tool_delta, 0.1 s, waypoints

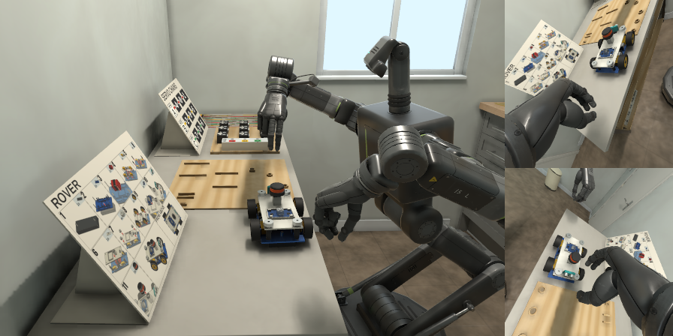R 68 336 1029, -6 100 -1, -19 -2 -98, 56, tips 15 11 124, 24 82 126, 6 83 126, -10 40 66, -22 39 60. L 168 400 643, 0 100 0, 78 0 -63, 5, tips 15 -36 124, 24 -56 125, 6 -57 125, -10 -40 66, -21 -39 59. Base. Camera 551, 0 38 93, 100 0 0

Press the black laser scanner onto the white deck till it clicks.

done
